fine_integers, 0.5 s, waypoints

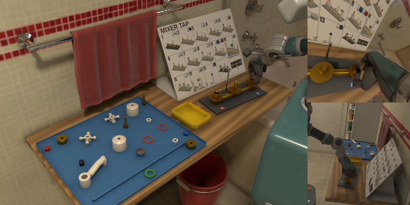R 346 -643 56, 0 0 -100, 64 -77 0, 14, tips 17 26 106, 17 67 108, 7 44 74, -10 40 66, -21 39 59. Base. Camera 49 486 698, 48 -67 -57, -81 -58 1
34589,-64284,5560,29502,10701,62,1424,1711,2633,10640,1715,6741,10785,653,4373,7404,-956,4020,6624,-2087,3902,5931,0,0,0

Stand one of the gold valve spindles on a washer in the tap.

34728,-63537,12926,29461,10805,48,1428,1715,2624,10641,1692,6723,10783,654,4394,7332,-961,4019,6641,-2067,3905,5935,1,-4,1
